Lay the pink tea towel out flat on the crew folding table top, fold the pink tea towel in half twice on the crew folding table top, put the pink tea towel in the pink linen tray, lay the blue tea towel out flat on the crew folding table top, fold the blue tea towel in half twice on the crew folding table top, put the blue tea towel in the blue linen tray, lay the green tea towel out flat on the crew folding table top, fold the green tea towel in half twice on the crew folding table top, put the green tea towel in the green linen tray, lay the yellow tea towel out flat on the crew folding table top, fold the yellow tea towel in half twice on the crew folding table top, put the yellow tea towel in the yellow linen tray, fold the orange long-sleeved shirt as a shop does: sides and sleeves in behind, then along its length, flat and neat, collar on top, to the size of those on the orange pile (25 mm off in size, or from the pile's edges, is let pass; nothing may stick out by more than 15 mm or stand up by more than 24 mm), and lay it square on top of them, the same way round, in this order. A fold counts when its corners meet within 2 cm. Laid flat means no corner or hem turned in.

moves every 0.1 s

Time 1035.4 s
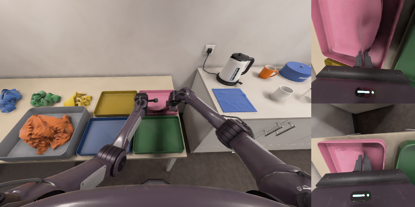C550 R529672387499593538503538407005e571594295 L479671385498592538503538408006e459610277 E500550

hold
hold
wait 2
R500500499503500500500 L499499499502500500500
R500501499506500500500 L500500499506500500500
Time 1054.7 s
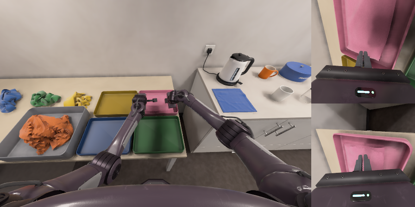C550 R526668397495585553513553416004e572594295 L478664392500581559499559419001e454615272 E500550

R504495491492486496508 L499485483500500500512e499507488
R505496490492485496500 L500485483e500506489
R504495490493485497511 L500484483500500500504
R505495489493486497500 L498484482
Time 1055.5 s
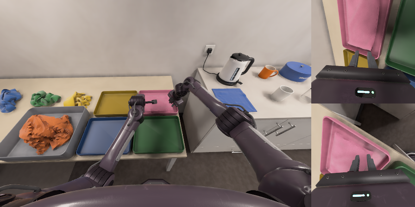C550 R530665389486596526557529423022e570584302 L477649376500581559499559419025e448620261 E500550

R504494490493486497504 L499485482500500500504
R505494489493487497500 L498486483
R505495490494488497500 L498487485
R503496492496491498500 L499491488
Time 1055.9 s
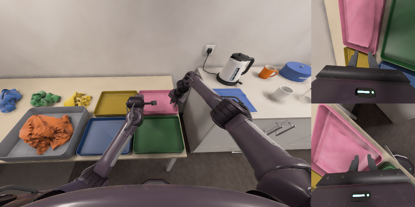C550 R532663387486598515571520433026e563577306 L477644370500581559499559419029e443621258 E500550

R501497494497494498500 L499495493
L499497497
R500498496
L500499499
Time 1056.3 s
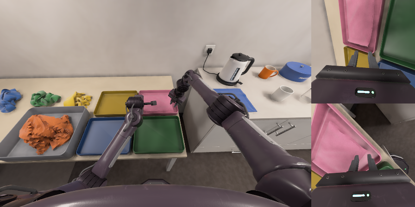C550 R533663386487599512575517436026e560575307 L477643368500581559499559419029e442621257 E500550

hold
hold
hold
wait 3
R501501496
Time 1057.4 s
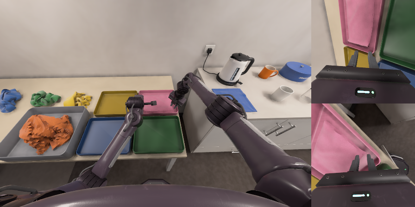C550 R534667385487599511575517436023e557575307 L477643368500581559499559419029e442621257 E500550

R501513496501500500500e490503499
R502512496e490501500
R501507497e491498500
R500505495
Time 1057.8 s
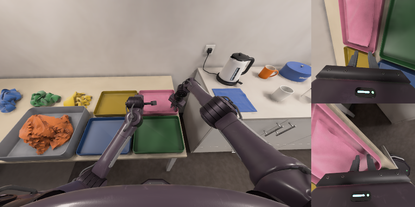C550 R534673385487598512575517436021e553576307 L477643368500581559499559419029e442621257 E500550

R500505495
R500505496
R500508495
R500509495e505510497
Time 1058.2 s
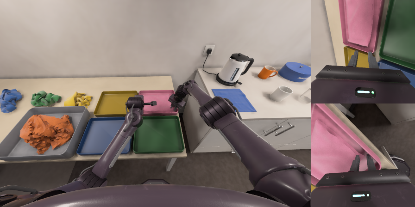C550 R534674386488599512575517436021e553576308 L477643369500581559499559419029e442621258 E500550

Re506511496
R500509495
hold
hold
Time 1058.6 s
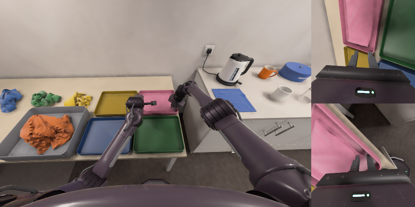C550 R534674386489599512575516436021e554578308 L477643369500581559499559419029e442621259 E500550

R499508495e504508497
R499507495e506510496
R498503495e508510496
R498500495e508509496
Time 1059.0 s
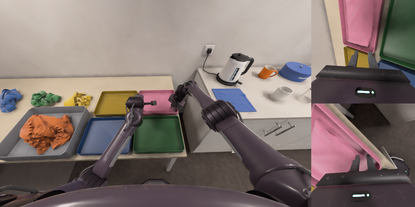C550 R534674386489599512575516436021e556580306 L477643369500581559499559419029e442621258 E500550

R497497496500503502500e507507496
R498495496500506502500
R499494497500509501500
R500494497500512500500
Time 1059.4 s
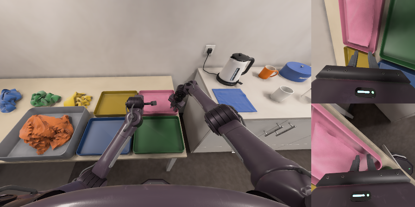C550 R533673385488599512569517430021e559583304 L477643368500581559499559419029e442621257 E500550

R500496497500514500500
R501498497500514500500
R500497498500514500500
R499497497500515500505
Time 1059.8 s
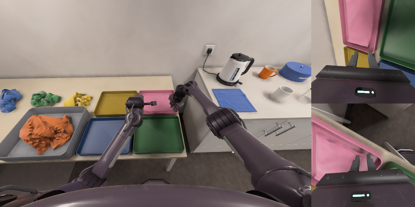C550 R533672385491599514553516417021e561586302 L477643368500581559499559419029e442621257 E500550

R499497497500515500500
R500498498500514500500
R500498498500513500500
R500498498500512499496
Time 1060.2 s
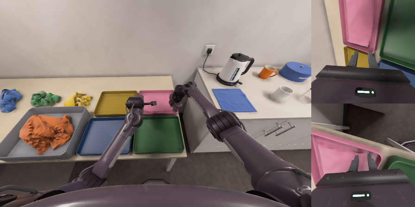C550 R533672385495599515533516407026e562589300 L477643368500581559499559419029e442621257 E500550

R500498498500509499500
R500499498500505500500
R500499498500502500507
hold
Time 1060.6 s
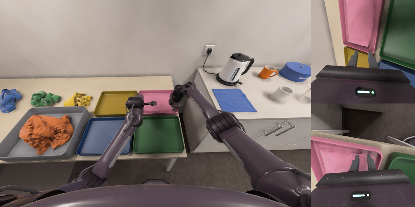C550 R534672385497599516525516404023e561589300 L477643368500581559499559419029e442621257 E500550

hold
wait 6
R500499499
hold
hold
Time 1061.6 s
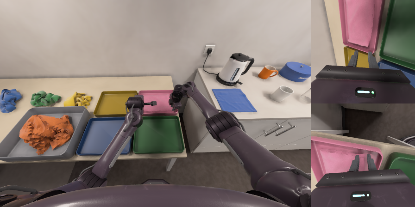C550 R534672385497599516525516404023e561589300 L477643368500581559499559419029e442621257 E500550

hold
R500497498
Re499503502 L500498499e503504504
Re501508502 Le501509507
Re501511502 Le498512509
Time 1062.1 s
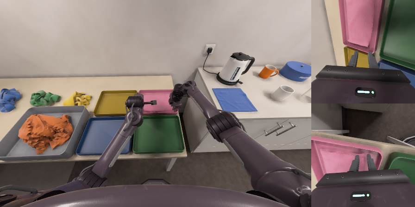C550 R533669385497599516525516404023e562589300 L477641369500581559499559419029e442621258 E500550

Re501512503 Le497513510
R500499498e500512503 L499499499e498513509
Re499509503 Le499511508
Re498505503 Le500507506
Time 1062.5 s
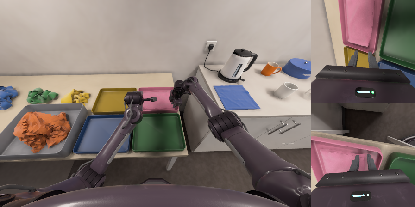C550 R534663385497599516525516404023e563589300 L477634368500581559499559419029e439620261 E500550

L500499499
hold
hold
hold
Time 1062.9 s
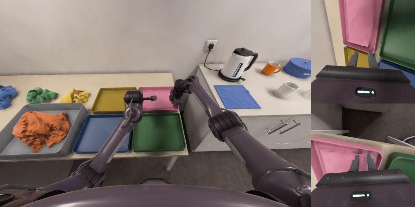C550 R534662385497599516525516404023e563588301 L477633369500581559499559419029e439620262 E500550

R499500499499501500504
R499501500497503500510
R500502503495507499500
R501503504493509499513e474471516
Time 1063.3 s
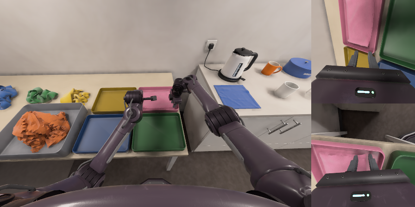C550 R533663387498599510518510402036e559584303 L477633369500581559499559419029e439620262 E500550

R501504503494508499500e476473513
R500506499495505499500e482481507
R500505496e489493502
R500505495499501500500e496502499
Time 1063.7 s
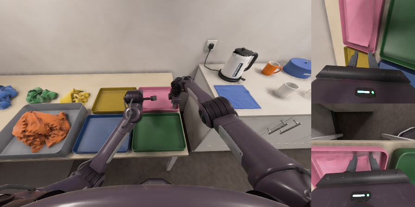C550 R534666387500600503512503401036e552576307 L477633368500581559499559419029e439620262 E500550

R501504497e499507498
R500503497e499507497
R501503497e499506497
Re499505498
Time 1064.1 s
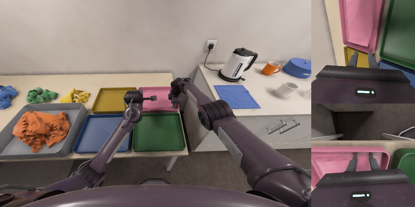C550 R533666388499600504511504401036e552578306 L477633369500581559499559419029e439620262 E500550

R501503496
hold
hold
R501503495500500499495
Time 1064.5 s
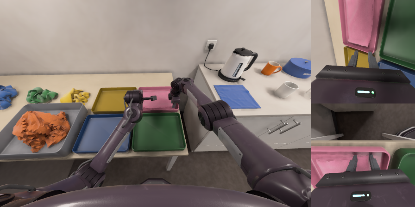C550 R533666389499600504511504401036e552579306 L477633369500581559499559419029e439620263 E500550

hold
R501503495499500500500
R501503495499500500505
hold
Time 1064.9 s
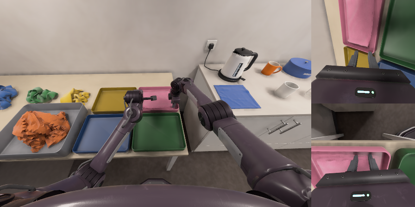C550 R533666389499600504511504401031e552579306 L477633369500581559499559419029e439620262 E500550

hold
R501503495499500500494
R501503496e497501499
R501503497499500499490e497503499
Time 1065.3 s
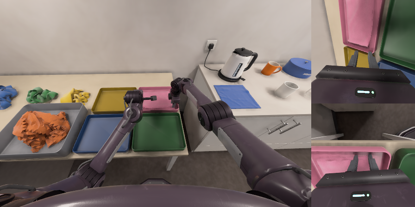C550 R533666389499600504511504401031e552579306 L477633369500581559499559419029e439620262 E500550

R501503497e497502499
R501503498499500500490e496501499
R501504497499500500490e496500499
R501504496500500499490
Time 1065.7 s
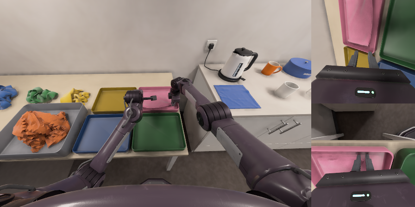C550 R533666390499600504511504401012e551579306 L477633369500581559499559419029e439620262 E500550

R501504496
R501504496499500500496
R501504497
R501504497499501499495
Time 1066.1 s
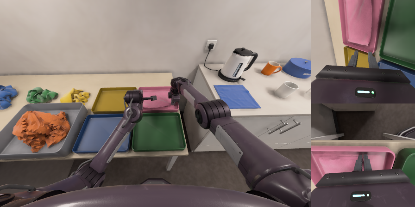C550 R533666392499600504511504401002e549577307 L477633369500581559499559419029e439620263 E500550

hold
R501504495e494498500
Re494493502
R501503494
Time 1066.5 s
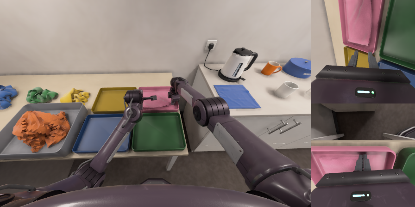C550 R533666392499600504511504401002e547574308 L477633369500581559499559419029e439620263 E500550

hold
hold
hold
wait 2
R501503495
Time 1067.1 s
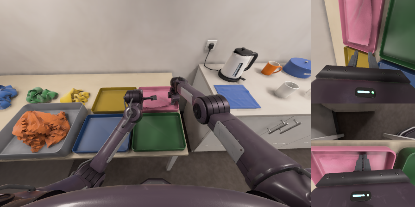C550 R533666392500600504511504401002e546572308 L477633369500581559499559419029e439620263 E500550

R501502495
R501500496e500516493
R501497497500500500500e501528488
R501494497502500500500e503534484
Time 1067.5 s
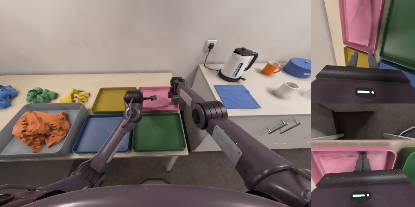C550 R533665392500600503511503401002e546580305 L477633369500581559499559419029e439620262 E500550

R501491497505500500500e505532483
R500490498508500500500e505531481
R499490499510500500500
R498491501510500500500
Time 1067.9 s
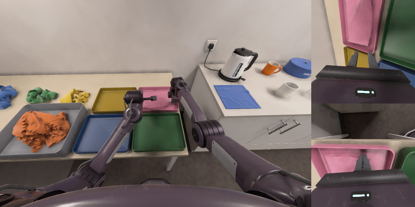C550 R533662392500599514511514402002e548596295 L477633368500581559499559419029e439620262 E500550

R498491502509500500500
R498493501507500500500
R499496500504500500500
R499498499502500500500
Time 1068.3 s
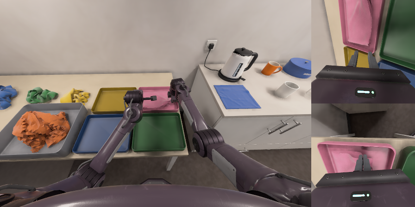C550 R532660393500597524511523403002e549601290 L477633369500581559499559419029e439620262 E500550

hold
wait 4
R501499499
hold
hold
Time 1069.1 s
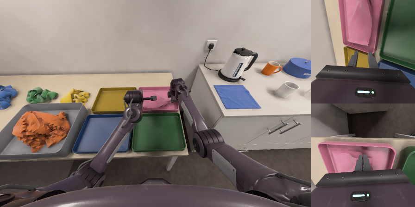C550 R532660393500597524511524404002e549602290 L477633369500581559499559419029e439620262 E500550

R500499499
hold
R500498499
R499495499501500500500 L498499497
R497491499502500500500 L496498495500500500505
R495484498503501500500 L493497492
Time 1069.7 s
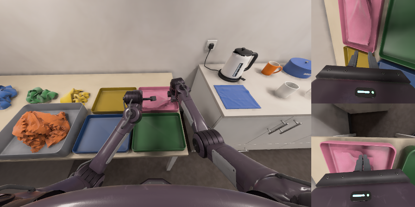C550 R531658393500597525511525404002e549602290 L476633368500581559499559419029e438620261 E500550

R494476499504501500500 L490496490500500500504
R492472500504501501500 L489496489
R491472500504502501500 L489496489
R491472500504502500500 L488496489
